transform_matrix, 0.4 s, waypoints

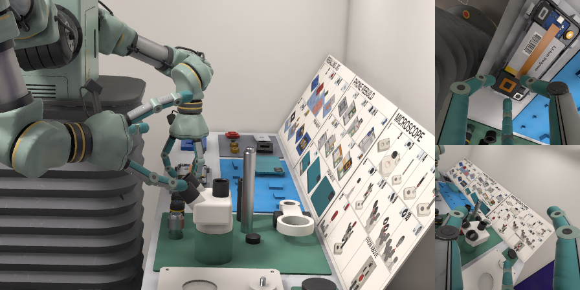R 284 -424 1028, 82 57 -7, 57 -82 3, 142, tips 0 -82 147, 71 41 147, -71 41 147. L 315 129 803, -1 -1 -100, 51 86 -2, 49, tips 0 33 146, 28 -16 146, -28 -16 146. Base. Camera 322 -1565 1313, 4 97 -25, 100 -3 3
right matrix: 0.042 0.570 0.820 0.284 0.063 -0.821 0.567 -0.424 0.997 0.028 -0.070 1.028; gripper: 0.142; thumb: 0.000 -0.082 0.147; index: 0.071 0.041 0.147; middle: -0.071 0.041 0.147
left matrix: -0.860 0.511 -0.012 0.315 0.511 0.860 -0.014 0.129 0.003 -0.018 -1.000 0.803; gripper: 0.049; thumb: 0.000 0.033 0.146; index: 0.028 -0.016 0.146; middle: -0.028 -0.016 0.146
base: 0.000 0.000 0.000

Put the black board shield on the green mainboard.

right matrix: 0.041 0.570 0.820 0.284 0.064 -0.821 0.567 -0.424 0.997 0.029 -0.070 1.029
left matrix: -0.860 0.511 -0.012 0.316 0.511 0.860 -0.014 0.129 0.003 -0.018 -1.000 0.807; gripper: 0.054; thumb: 0.000 0.034 0.147; index: 0.030 -0.017 0.147; middle: -0.030 -0.017 0.146
